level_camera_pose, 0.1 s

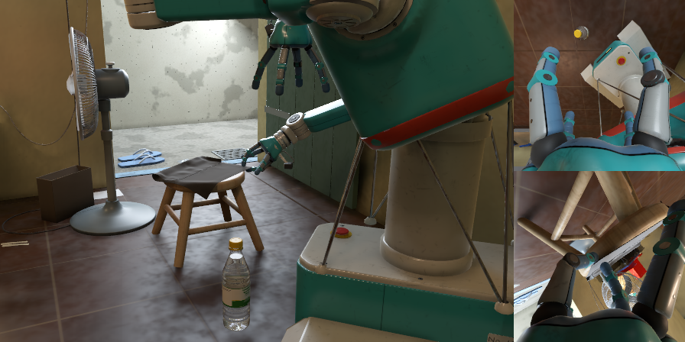R -29 426 1496, -79 58 -19, -56 -81 -14, 9, tips 0 -11 123, 96 0 108, 0 11 124, -93 0 111. L 67 109 975, 0 100 0, 33 0 94, 126, tips 0 73 123, 73 0 123, 0 -73 123, -73 0 123. Camera 670, 0 28 96, 100 -1 0
R493607624421558481444419486009t500500500i500500500m500500500r500500500 L517527494500600500533500594126t500500500i500500500m500500500r500500500

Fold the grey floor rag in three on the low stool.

R493607624421558481444419486000t500505500m500494500r496500496
